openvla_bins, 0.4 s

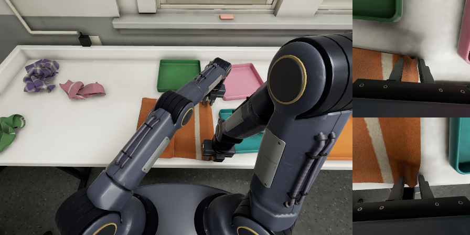R 146 168 690, -7 56 83, 100 7 4, 30. L 160 -74 852, -7 55 83, 100 7 4, 30. Base. Head 0 56. Camera 681, 0 -56 -83

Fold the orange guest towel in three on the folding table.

124 128 128 128 123 131 48 124 128 128 128 123 133 48 128 128 128 128 128
